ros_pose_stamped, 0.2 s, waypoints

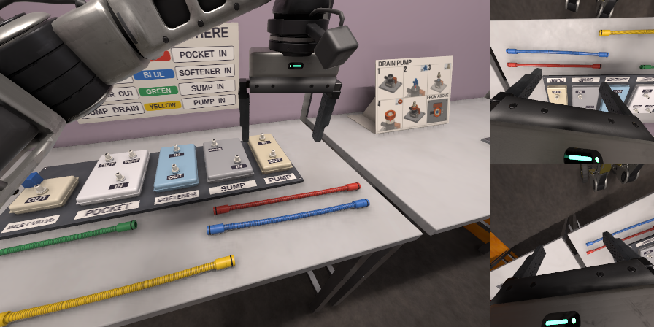R 258 -379 1178, 0 0 -100, 0 100 0, 110. L 399 -61 1108, 0 0 -100, 0 100 0, 110. Base. Head 0 39. Camera 126 0 1264, 78 0 -63, 0 -100 0
right_pose: {position: {x: 0.2576, y: -0.3785, z: 1.1783}, orientation: {x: 0.000, y: -1.000, z: 0.000, w: 0.001}}
right_gripper: {position: 0.1100}
left_pose: {position: {x: 0.3993, y: -0.0614, z: 1.1080}, orientation: {x: 0.000, y: -1.000, z: 0.001, w: 0.000}}
left_gripper: {position: 0.1100}
base: {forward: 0.0000, left: 0.0000, turn_left: 0.000}
head: {pan: -0.001, tilt: 0.682}

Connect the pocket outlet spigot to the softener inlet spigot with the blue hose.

right_pose: {position: {x: 0.2578, y: -0.3793, z: 1.1781}, orientation: {x: 0.000, y: -1.000, z: 0.000, w: 0.000}}
left_pose: {position: {x: 0.3990, y: -0.0618, z: 1.1081}, orientation: {x: 0.000, y: -1.000, z: 0.000, w: 0.000}}
base: {forward: 0.0000, left: 0.0000, turn_left: 0.040}
head: {pan: -0.004, tilt: 0.679}
